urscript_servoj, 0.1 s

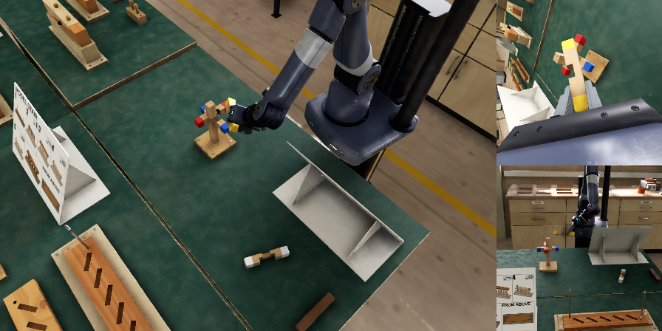R joints -6 31 108 -56 56 -6, 442 -113 1037, 10 -68 -72, -75 43 -50, 25. Torso joints 589. Base. Camera 811 547 1902, -30 -47 -83, -84 54 0
servoj([-0.1055, 0.5400, 1.8790, -0.9814, 0.9751, -0.1066])
rq_move(197)
set_torso([0.589])
set_base([0.000, 0.000, 0.0000])

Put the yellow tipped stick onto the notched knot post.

servoj([-0.0774, 0.5120, 1.9237, -1.0034, 0.9499, -0.2663])
rq_move(255)
